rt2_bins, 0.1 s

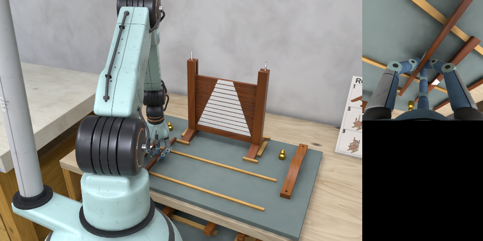R 417 169 40, 0 0 -100, 0 100 0, 4, tips 0 -13 147, 5 7 143, -6 6 144. Base. Camera -459 -393 787, 77 40 -50, 45 -89 -3

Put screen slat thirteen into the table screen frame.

0 128 128 128 128 128 128 198 128 128 128 128 128 128 128 128 128 128 128 128
